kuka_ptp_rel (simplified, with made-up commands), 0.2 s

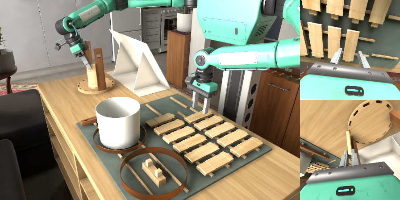R joints 87 46 -102 63 -66 90 49, 650 -390 153, -31 26 -91, -58 -81 -3, 10. L joints 76 40 -105 120 -113 75 -104, 443 134 64, 1 -1 -100, -16 -99 1, 51. Torso joints 775. Base. Camera 1166 650 541, -59 -67 -45, -75 66 0

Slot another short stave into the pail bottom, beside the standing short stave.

R: PTP_REL {A1 -0.54, A2 0.72, A3 0.04, A4 0.56, A5 -0.10, A6 -0.73, A7 -0.16}
R: GRIP(0.0)
L: PTP_REL {A1 -1.19, A2 -0.53, A3 -0.66, A4 -0.93, A5 -1.20, A6 -0.66, A7 0.13}
